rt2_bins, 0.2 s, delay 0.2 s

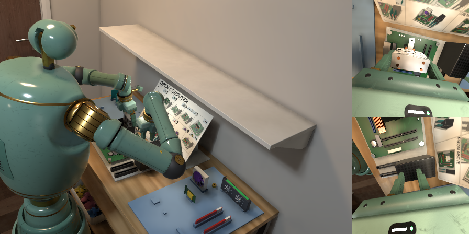R 392 -195 155, 3 13 -99, 96 -27 0, 33. L 447 -22 150, 21 -6 -98, -28 -96 0, 80. Base. Camera -404 -942 964, 68 51 -53, 66 -75 11

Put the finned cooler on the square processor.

0 128 128 128 128 128 128 179 128 129 126 128 128 128 94 128 128 128
